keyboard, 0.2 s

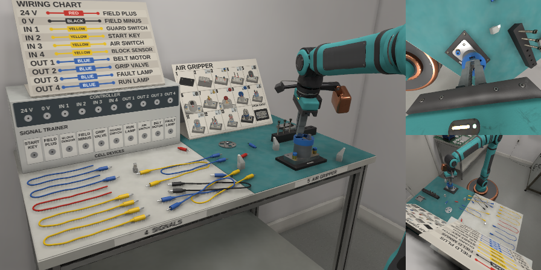R 321 365 1055, -1 98 21, -2 -21 98, 8. Base. Camera 485, 1 35 94, 100 -2 0

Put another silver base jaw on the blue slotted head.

> a1 f4 x8
